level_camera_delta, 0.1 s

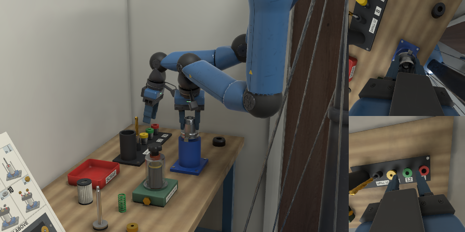R -99 545 1630, -19 98 6, 31 0 95, 47. L 48 494 1400, 2 96 28, 100 0 -8, 38. Camera 645, 0 31 95, 100 1 0

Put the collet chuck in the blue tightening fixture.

R500500500 L501501499500500500462
